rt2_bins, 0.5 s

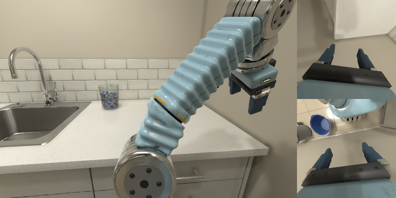R 313 -138 942, 0 0 -100, 0 100 0, 94. L 279 411 1099, 45 41 -79, -6 90 43, 70. Camera -20 93 1202, 9 95 -29, 100 -9 0

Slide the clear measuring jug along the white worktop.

0 128 128 128 128 128 128 0 80 226 108 145 140 171 65
